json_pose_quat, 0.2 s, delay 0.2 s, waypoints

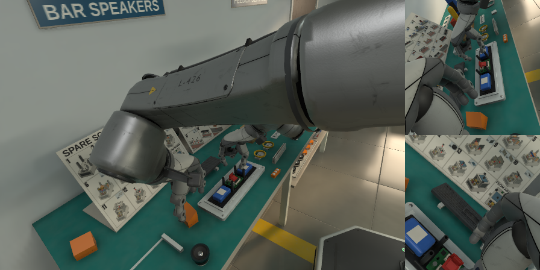R 592 198 102, 3 1 -100, 100 6 3, 23, tips 14 23 134, 17 78 135, 7 47 80, -11 43 72. L 566 486 218, 0 0 -100, -21 98 0, 66, tips 12 -10 134, 26 -92 135, 7 -92 135, -11 -44 71. Base. Camera 347 744 565, 48 -73 -49, -86 -49 -11
{"right": {"position": [0.592, 0.198, 0.102], "rotation": [0.009, 0.685, 0.728, 0.012], "gripper": 0.023, "thumb": [0.014, 0.023, 0.134], "index": [0.017, 0.078, 0.135], "middle": [0.007, 0.047, 0.080], "ring": [-0.011, 0.043, 0.072]}, "left": {"position": [0.566, 0.486, 0.218], "rotation": [0.001, 0.103, -0.995, 0.002], "gripper": 0.066, "thumb": [0.012, -0.010, 0.134], "index": [0.026, -0.092, 0.135], "middle": [0.007, -0.092, 0.135], "ring": [-0.011, -0.044, 0.071]}, "base": [0.000, 0.000, 0.000]}

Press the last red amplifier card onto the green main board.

{"right": {"position": [0.591, 0.198, 0.102], "rotation": [0.000, 0.604, 0.797, 0.016], "gripper": 0.022, "thumb": [0.014, 0.024, 0.134], "index": [0.016, 0.078, 0.135]}, "left": {"rotation": [0.001, 0.105, -0.994, 0.001], "index": [0.026, -0.091, 0.135]}, "base": [0.000, -0.001, 0.001]}
